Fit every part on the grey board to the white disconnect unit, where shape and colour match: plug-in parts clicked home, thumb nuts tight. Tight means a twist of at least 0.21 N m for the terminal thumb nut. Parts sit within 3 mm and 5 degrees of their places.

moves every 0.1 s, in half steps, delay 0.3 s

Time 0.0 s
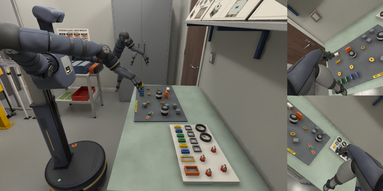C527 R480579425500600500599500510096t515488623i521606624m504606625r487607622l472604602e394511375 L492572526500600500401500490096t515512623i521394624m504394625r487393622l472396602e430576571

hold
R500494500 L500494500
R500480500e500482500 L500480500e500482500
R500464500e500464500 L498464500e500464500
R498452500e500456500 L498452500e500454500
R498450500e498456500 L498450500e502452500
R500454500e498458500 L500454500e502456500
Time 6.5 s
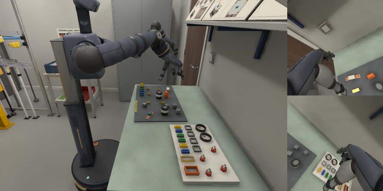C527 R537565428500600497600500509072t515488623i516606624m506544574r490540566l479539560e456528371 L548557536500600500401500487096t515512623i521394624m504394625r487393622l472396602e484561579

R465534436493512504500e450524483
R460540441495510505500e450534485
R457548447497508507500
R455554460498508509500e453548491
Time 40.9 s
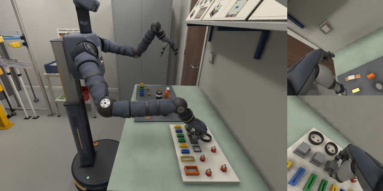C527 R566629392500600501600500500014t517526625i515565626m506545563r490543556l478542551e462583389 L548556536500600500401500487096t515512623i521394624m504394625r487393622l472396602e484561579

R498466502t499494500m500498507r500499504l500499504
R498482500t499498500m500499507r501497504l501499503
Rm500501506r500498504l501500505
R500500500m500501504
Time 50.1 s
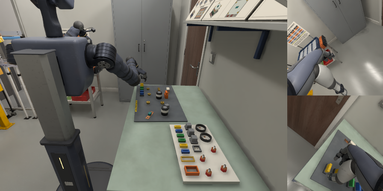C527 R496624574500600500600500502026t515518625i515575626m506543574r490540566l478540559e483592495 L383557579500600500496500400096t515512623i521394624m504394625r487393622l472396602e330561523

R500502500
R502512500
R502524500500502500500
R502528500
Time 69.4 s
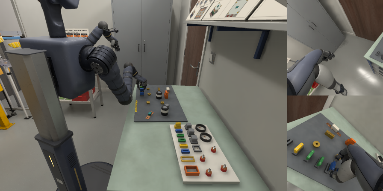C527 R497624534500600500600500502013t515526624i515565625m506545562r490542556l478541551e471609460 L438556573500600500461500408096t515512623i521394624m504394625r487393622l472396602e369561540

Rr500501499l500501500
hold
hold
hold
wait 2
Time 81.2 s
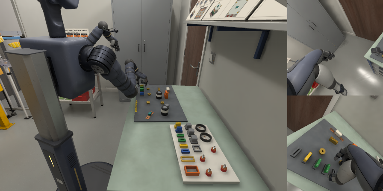C527 R497624544500600500600500502026t515518624i515575626m506543574r490540566l478539559e479601467 L438556573500600500461500408096t515512623i521394624m504394625r487393622l472396602e369561540

R500512500
R500526500
R500530498
R502524500
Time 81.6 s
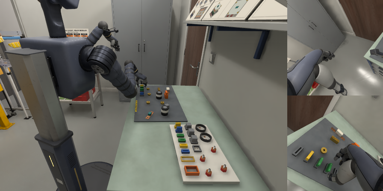C527 R496625544500600500600500502026t515518624i515575626m506543574r490540566l478539559e479601467 L438556573500600500461500408096t515512623i521394624m504394625r487393622l472396602e369561540

R500514500
hold
hold
hold
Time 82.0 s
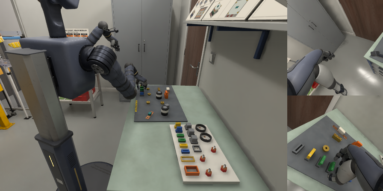C527 R497631544500600500600500502026t515518624i515575626m506543574r490540566l478539559e478603465 L438556573500600500461500408096t515512623i521394624m504394625r487393622l472396602e369561540

Rt500505500i500495500
hold
Ri500495500
Rt500504500i500494500
Ri500494500
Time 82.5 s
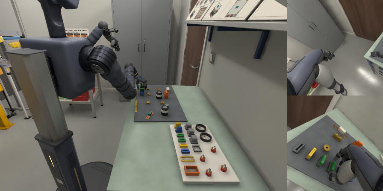C527 R496631544500600500600500502025t515519624i515574626m506543574r490540566l478539559e478603465 L438556573500600500461500408096t515512623i521394624m504394625r487393622l472396602e369561540

Rt500504500i500494500
Rt500504500i500494500
Ri500495498
Rt500510498i501489497m500500498r500500498l501500498
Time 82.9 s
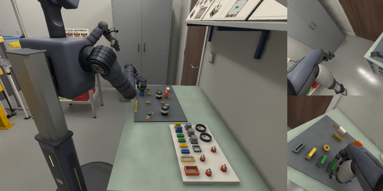C527 R496631544500600500600500502016t515524624i515567626m506543574r490540566l478539559e478603465 L438556573500600500461500408096t515512623i521394624m504394625r487393622l472396602e369561540

Rt501516495i502483494m500500497r500500497
Rt502517495m500500497l501500497
Rt502518495i503482494m500500497r500500497
Rm500500497r500500497l500500498
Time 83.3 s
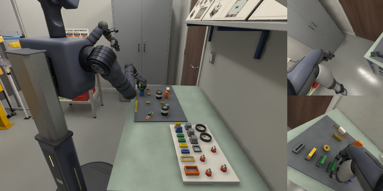C527 R497631544500600500600500502014t515524625i515565625m506543574r490540566l479539559e478603465 L438556573500600500461500408096t515512623i521394624m504394625r487393622l472396602e369561540

Rm500500497r500500497l500500498
Rm500500497r500500497l500500498
R500488500
R500468500m500500497r500501497l500501498
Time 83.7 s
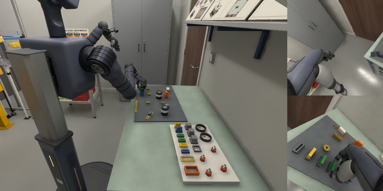C527 R497631544500600500600500502013t515526624i515564625m506544570r490540562l479540556e478603465 L438556573500600500461500408096t515512623i521394624m504394625r487393622l472396602e369561540

R500456500
R500456498t501518495m500500497l500501498
R500466498
Rm500501498r500501499l500501499
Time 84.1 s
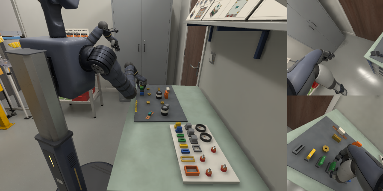C527 R497628544500600500600500502013t515526624i515564625m506544566r490540559l479540554e478602466 L438556573500600500461500408096t515512623i521394624m504394625r487393622l472396602e369561540

hold
hold
R516484491r499501499l500500499
R537472479
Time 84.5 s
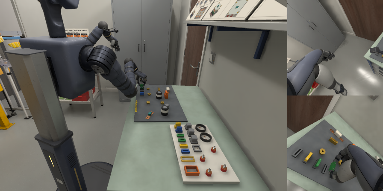C527 R496621544500600500600500502013t515526624i515564625m506544563r490541557l478541552e479601468 L438556573500600500461500408096t515512623i521394624m504394625r487393622l472396602e369561540

R562474461500502500500
R582486449
R591494445
R593498443
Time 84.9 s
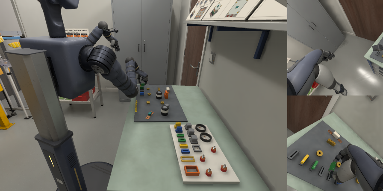C527 R500618542500600500600500502014t515526624i515564625m506545563r490542556l478542551e481600467 L438556573500600500461500408096t515512623i521394624m504394625r487393622l472396602e369561540

R591500443
R589500444
R586500440
R583500435500502498500
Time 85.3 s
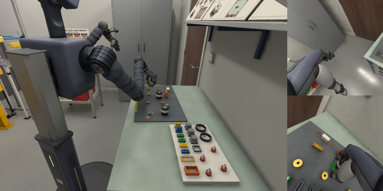C527 R519616530500600500600500501014t515526624i515564625m506545563r490542556l478541551e492602457 L438556573500600500461500408096t515512623i521394624m504394625r487393622l472396602e369561540

R577500428e540496433
R570500421
R560500413
R549500407
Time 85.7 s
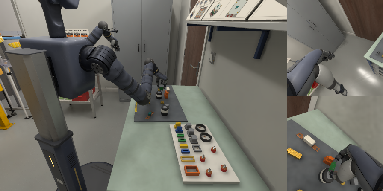C527 R539616517500600500600500501014t515526624i515564625m506545563r490542556l478541551e501602444 L438556573500600500461500408096t515512623i521394624m504394625r487393622l472396602e369561540

R540500402
R531500400
R522500396
R514500395
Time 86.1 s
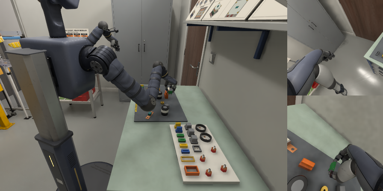C527 R553616495500600500600500500014t515526624i515564625m506545563r490542556l478541551e507602422 L438556573500600500461500408096t515512623i521394624m504394625r487393622l472396602e369561540

R506500395
R501500394498502500500
R496500395
R491500394e452496414
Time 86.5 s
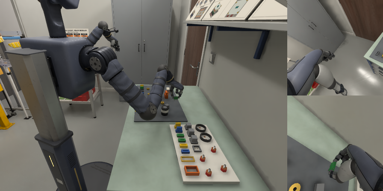C527 R558616473501600501600499501014t515526624i515564625m506545563r490542556l478541551e504602401 L438556573500600500461500408096t515512623i521394624m504394625r487393622l472396602e369561540

R487500394e445494417
R485500395e436496425
R487500394e432496432
R487502394e429494439
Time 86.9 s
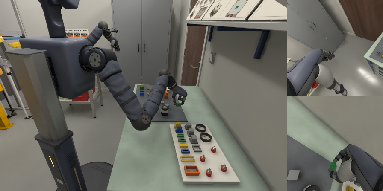C527 R557616452501600500600499500014t515526624i515564625m506545563r490542556l478541551e497602387 L438556573500600500461500408096t515512623i521394624m504394625r487393622l472396602e369561540

R488502396e426490443
R488504396e425488450
R486512401e424486458
R488522409
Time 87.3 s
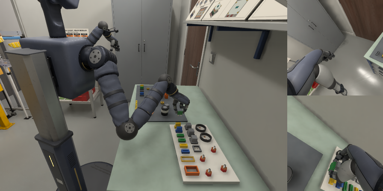C527 R554616428501600500600499500014t515526624i515564625m506545563r490542556l478541551e482600372 L438556573500600500461500408096t515512623i521394624m504394625r487393622l472396602e369561540

R491532434
R495536462
R499524484
hold
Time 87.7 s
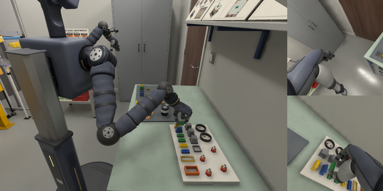C527 R551619407500600500600500500014t515526624i515564625m506545563r490542556l478541551e465598362 L438556573500600500461500408096t515512623i521394624m504394625r487393622l472396602e369561540

R500502502
hold
hold
R498500500500502500500
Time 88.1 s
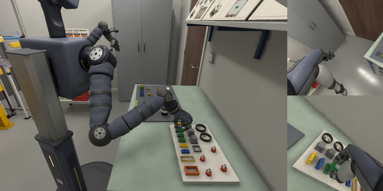C527 R551624401500600500600500500014t515526624i515564625m506545563r490542556l478541551e460598361 L438556573500600500461500408096t515512623i521394624m504394625r487393622l472396602e369561540

R498502500
R498508500
R500514500502500500500
hold
hold
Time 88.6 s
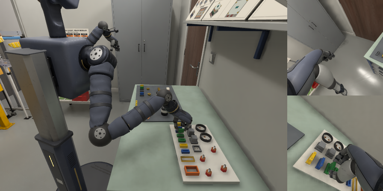C527 R551624402500600500600500499014t515526624i515564625m506545563r490542556l478541551e460598362 L438556573500600500461500408096t515512623i521394624m504394625r487393622l472396602e369561540

R500502500
hold
Rt502522494i504479493r500501500
R500510500t503532488i506469486m500500501l501500501
R500520500t504535486i506467484
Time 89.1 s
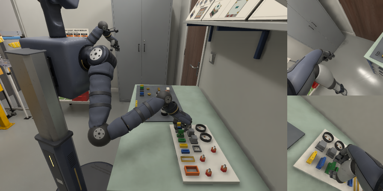C527 R551626402501600501600499499014t515526624i515564625m506545563r490542556l478541551e459598362 L438556573500600500461500408096t515512623i521394624m504394625r487393622l472396602e369561540

R500524500
R500524498i506467484m500501499
R500522498
hold
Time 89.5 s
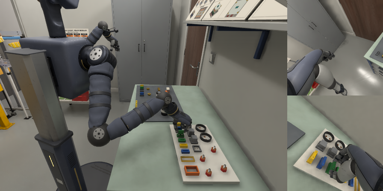C527 R551627402501600501600499499013t514526624i516564625m506545563r490543556l478542551e458599362 L438556573500600500461500408096t515512623i521394624m504394625r487393622l472396602e369561540

R500506500
R500500500
R500498500
R500496500
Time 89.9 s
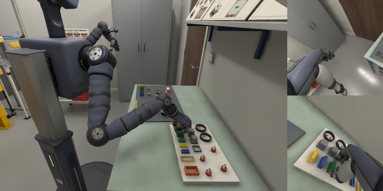C527 R550629402501600501600499499013t514527624i516564625m506545562r490543556l478542551e457599363 L438556573500600500461500408096t515512623i521394624m504394625r487393622l472396602e369561540

R500496500
R500496500
hold
hold
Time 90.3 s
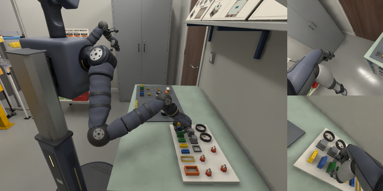C527 R551628402500600501600500499013t514526624i516564625m506545562r490543556l478542551e458599363 L438556573500600500461500408096t515512623i521394624m504394625r487393622l472396602e369561540

R500498500t503519495i503482494
R500500500t500501500i500500501
Rt500499500i500502500
R500496502t500498500i500502500
R500478512t500497499i500503499
R502460528t501493500i500507500m500499503r500499502l500499502
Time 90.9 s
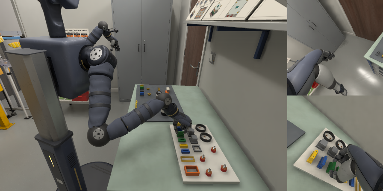C527 R551628402501600501600499499016t514524624i516566626m506545562r490543556l478542551e458599363 L438556573500600500461500408096t515512623i521394624m504394625r487393622l472396602e369561540

R505458558t501493500i500508500m500498507r500498504l500499504
R509468586t501496500m500498507r500499503l500499503e573510526
R512480602i499503500m500499507r500499506l501498503e579512537
R512492604t500501500m500500505l501498503e577514548
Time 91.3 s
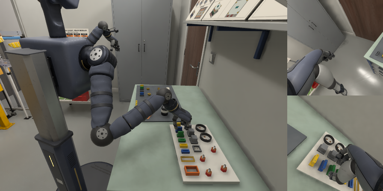C527 R551623406501600501600499499023t514520624i516571625m506545564r490542557l478541552e461599363 L438556573500600500461500408096t515512623i521394624m504394625r487393622l472396602e369561540

R510498604r500499505e574512555
R508498604m500500502r500500502l500500502
R511496606500498500500r500500502
R511498606l500500501
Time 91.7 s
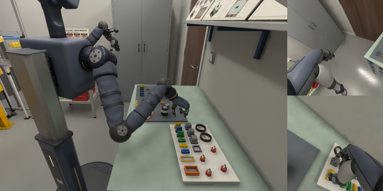C527 R553619428501600500600499499026t515518624i515575626m506543572r490541564l479539557e477602371 L438556573500600500461500408096t515512623i521394624m504394625r487393622l472396602e369561540

R510500604l500500501
R508498604
R506496605e549496582
R503498606
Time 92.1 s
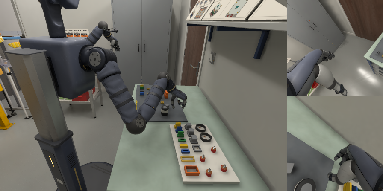C527 R556619451501600500600499500026t515518624i515575626m506543574r490540566l478539558e492604386 L438556573500600500461500408096t515512623i521394624m504394625r487393622l472396602e369561540

R498498604
R492498605
R486498605500498500500
R480498604
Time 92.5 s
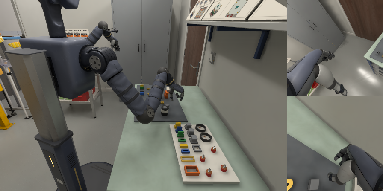C527 R557618475500600500600500500026t515518624i515575626m506543574r490541566l478539559e503603404 L438556573500600500461500408096t515512623i521394624m504394625r487393622l472396602e369561540

R471498602502498500500
R464498599
R455500594
R447498592
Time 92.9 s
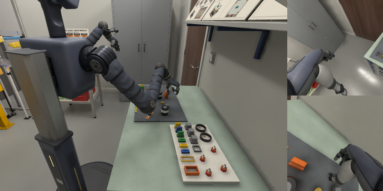C527 R553618501500600500600500501026t515518624i515575626m506543574r490541566l478539559e505603430 L438556573500600500461500408096t515512623i521394624m504394625r487393622l472396602e369561540

R439498585e475490570
R432498579e472490565
R425498572500498500500
R417498565
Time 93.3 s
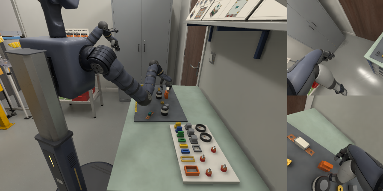C527 R541618521500600500600500501026t515518624i515575626m506543574r490541566l478539559e500601448 L438556573500600500461500408096t515512623i521394624m504394625r487393622l472396602e369561540

R414498562
R412500560
R412500558
R414502558
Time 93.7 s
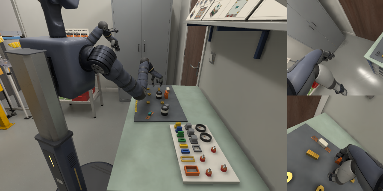C527 R526618534500600500600500502026t515518624i515575626m506543574r490541566l478539559e493600458 L438556573500600500461500408096t515512623i521394624m504394625r487393622l472396602e369561540

R417510555500498500500
R425518552e458486537
R446530535
R469534520
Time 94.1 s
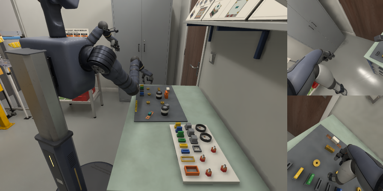C527 R507618548500600500600500502026t515518624i515575626m506543574r490541566l478539559e482598470 L438556573500600500461500408096t515512623i521394624m504394625r487393622l472396602e369561540

R487524509
R496508501
hold
hold
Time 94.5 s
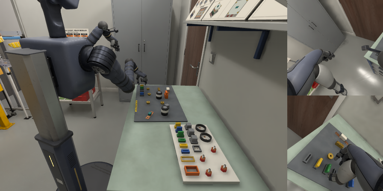C527 R496624555501600499600499503026t515518624i515575626m506543574r490541566l478539559e474596475 L438556573500600500461500408096t515512623i521394624m504394625r487393622l472396602e369561540

R502512500
R502526498500502500500
R502530498
R500524500
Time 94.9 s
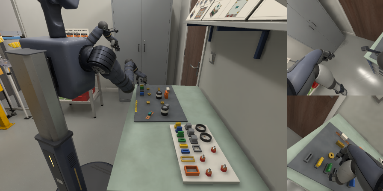C527 R496625555500600500600500503026t515518624i515575626m506543574r490541566l478539559e474596475 L438556573500600500461500408096t515512623i521394624m504394625r487393622l472396602e369561540

R500514500
hold
hold
Rt500504500i500495500
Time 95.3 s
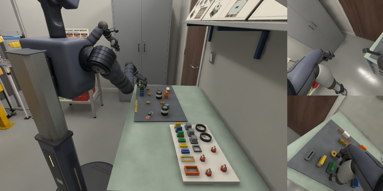C527 R497631554500600500600500502026t515518624i515575626m506543574r490541566l478539559e473597474 L438556573500600500461500408096t515512623i521394624m504394625r487393622l472396602e369561540

Rt500505500i500494500
Ri500494500
Rt500504500i500494500
Rt500504500i500494500
Ri500494500
